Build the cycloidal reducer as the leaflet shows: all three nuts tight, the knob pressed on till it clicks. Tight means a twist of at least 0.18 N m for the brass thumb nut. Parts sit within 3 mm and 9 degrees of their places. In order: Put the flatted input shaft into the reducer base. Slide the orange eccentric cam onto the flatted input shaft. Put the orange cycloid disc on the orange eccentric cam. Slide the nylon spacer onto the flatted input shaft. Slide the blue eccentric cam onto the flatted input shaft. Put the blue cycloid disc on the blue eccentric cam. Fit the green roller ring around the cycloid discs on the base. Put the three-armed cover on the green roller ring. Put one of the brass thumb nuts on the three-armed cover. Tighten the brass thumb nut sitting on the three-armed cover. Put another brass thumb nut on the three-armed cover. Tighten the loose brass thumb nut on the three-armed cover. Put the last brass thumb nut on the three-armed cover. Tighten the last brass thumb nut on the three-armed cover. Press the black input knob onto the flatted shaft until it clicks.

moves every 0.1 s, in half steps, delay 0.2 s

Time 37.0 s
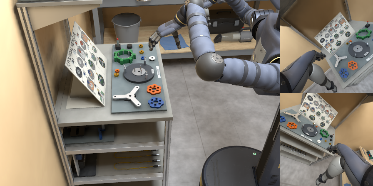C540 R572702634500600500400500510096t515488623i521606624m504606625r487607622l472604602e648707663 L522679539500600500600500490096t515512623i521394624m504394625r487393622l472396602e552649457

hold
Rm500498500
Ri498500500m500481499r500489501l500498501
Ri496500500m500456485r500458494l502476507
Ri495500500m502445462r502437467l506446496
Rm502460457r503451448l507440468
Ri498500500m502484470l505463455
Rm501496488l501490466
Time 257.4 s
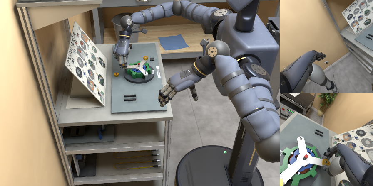C540 R472741595500600500470500405016t509530624i524559624m512563625r490543556l478542551e547688654 L528679452500600500600500503096t515512623i521394624m504394625r487393622l472396602e587670391

hold
Rt514526491i498490497m494482492
Rt504508498i499497499m498495498
Rt500499500i500501500m501501500
Rt500498500i500502500m503502500
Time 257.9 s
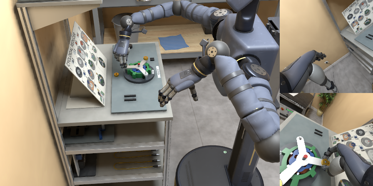C540 R472741595500600500470500405016t510530624i525560625m509563625r490543556l478542551e547688654 L528679452500600500600500503096t515512623i521394624m504394625r487393622l472396602e587670391

Rt501497500i500504500m502503500
R500500500t502496500i500505500m501504500r500500501
Rt504493500i500508500m499507499r500499502l501498503
Rt505496500m497504499r500498506l501498505
Ri499504501m496502500r500499504l501498505
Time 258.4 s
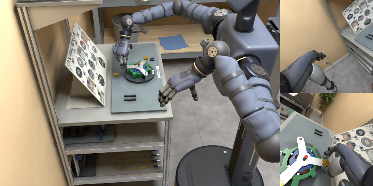C540 R472741595500600500469500405029t510523624i525566624m512569625r490542557l478541552e547688654 L528679452500600500600500503096t515512623i521394624m504394625r487393622l472396602e587670391

Rt502501501i499502501m496500501l500499502
Rt501501500m497499500r500500502l500500502
Rt501501500l500500502
Rr500500502
Rr500500502l500500502
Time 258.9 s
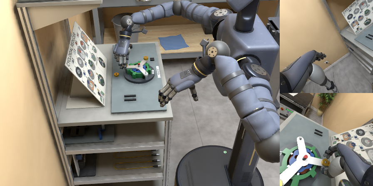C540 R472741595500600500469500405033t515522624i524571625m506571625r490541563l479539558e547688654 L528679452500600500600500503096t515512623i521394624m504394625r487393622l472396602e587670391

hold
R500496500r500500502
R500482500
R494466500r500499501
R472456494500498500500r500499501e475484484
R448464488e456484470
R439504487500498500500
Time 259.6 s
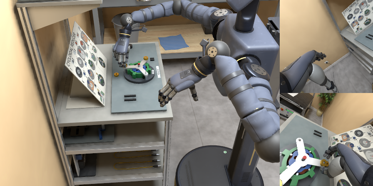C540 R470735595500600500470500405033t515523624i524571625m506571625r490540566l478539559e545686653 L528679452500600500600500503096t515512623i521394624m504394625r487393622l472396602e587670391

R446544488500498500500
R467566493
R489568500
R501552502
R503532501
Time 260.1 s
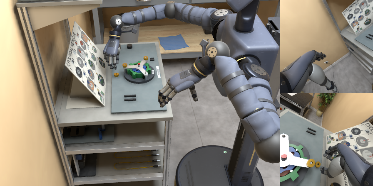C540 R459743592501600500471500404033t515523624i524571625m506571625r490540566l478539559e536690645 L528679452500600500600500503096t515512623i521394624m504394625r487393622l472396602e587670391

hold
R499504498
hold
hold
hold
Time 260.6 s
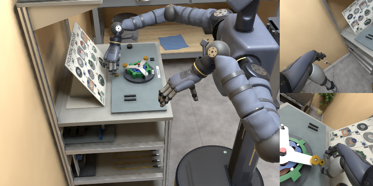C540 R459749593500600500471500404033t515523624i524571625m506571625r490540566l478539559e536692645 L528679452500600500600500503096t515512623i521394624m504394625r487393622l472396602e587670391

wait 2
R503508501
R504516500
R504522500
R502522499
R500516500
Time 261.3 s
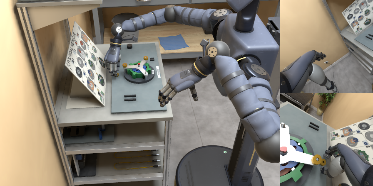C540 R460752593500600500471500404033t515523624i524571625m506571625r490540566l478539559e536694645 L528679452500600500600500503096t515512623i521394624m504394625r487393622l472396602e587670391

R500510500
hold
R500502500
hold
hold
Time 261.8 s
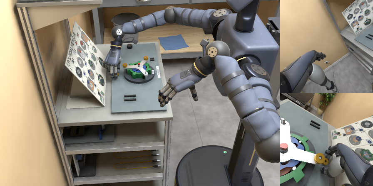C540 R460755593500600500471500404033t515523624i524571625m506571625r490540566l478539559e536695644 L528679452500600500600500503096t515512623i521394624m504394625r487393622l472396602e587670391

Rt500504500i500495500m500496500
hold
Rt500504500i500494500m500496500
Rt500504500i500494500m500495500
Ri500494500
Rt500504500i500496500m500495500
Rt500502499i500498499m500499499
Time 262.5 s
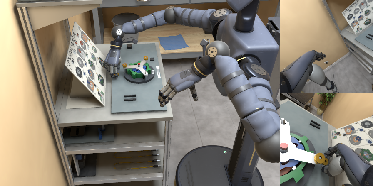C540 R460755593500600500471500404021t515527624i524563626m506565625r490540566l478539559e536695644 L528679452500600500600500503096t515512623i521394624m504394625r487393622l472396602e587670391

Rt501508498i499496498m500498498r500500498l501500499
Rt501512497i499494498m500496498r500500497l501500497
Rt501513496
Rt502513497i499493498m500495499r500500497l501500497
Rt502512497m499494498r500500497
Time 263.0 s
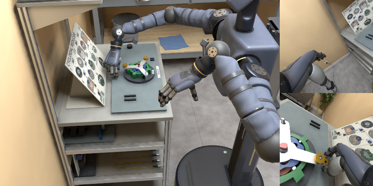C540 R460755593500600500471500404019t515529624i524562625m506564625r490540564l479539557e536695644 L528679452500600500600500503096t515512623i521394624m504394625r487393622l472396602e587670391

Ri498492498l500500498
Rr500500497l500500498
hold
R500496500r500501497l500501498
R500484500
